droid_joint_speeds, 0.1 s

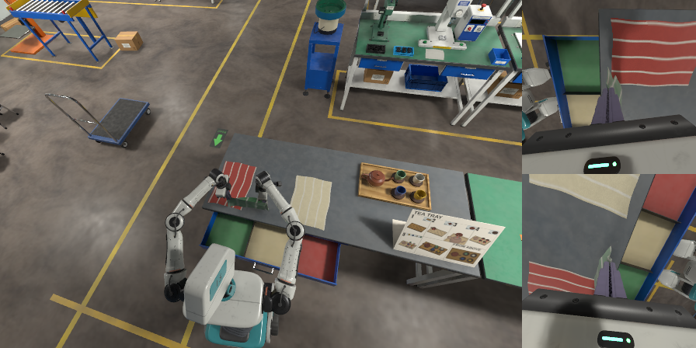R joints 109 14 -96 53 -72 99 -49, 577 -111 1002, -1 5 -100, -100 1 1, 2. L joints 116 11 -113 51 -58 92 -55, 581 109 1003, 0 -5 -100, 100 -2 0, 3. Torso joints 282. Base. Camera 0 -256 2284, 51 12 -85, 10 -99 -8

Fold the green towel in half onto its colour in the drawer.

[0.01, 0.02, 0.00, 0.03, 0.00, 0.00, 0.01, 1.00, 0.01, 0.00, 0.00, 0.02, 0.00, 0.00, 0.01, 1.00, 0.000, -0.043, -0.002, 0.39]
